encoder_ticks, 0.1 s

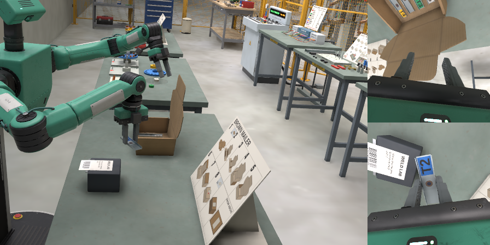R joints 88 51 -74 101 -88 105 -77, 584 -288 169, 0 -1 -100, 79 61 0, 29. L joints 98 45 -72 97 90 -85 29, 661 190 294, 39 -29 -87, 44 89 -10, 56. Torso joints 578. Base. Camera 782 -1588 760, -1 93 -36, 100 4 8
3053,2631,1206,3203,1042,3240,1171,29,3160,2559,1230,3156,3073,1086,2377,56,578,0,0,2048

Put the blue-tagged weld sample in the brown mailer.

3066,2554,1171,3192,1042,3212,1164,18,3097,2613,1256,3116,3108,1164,2153,56,581,0,0,2048
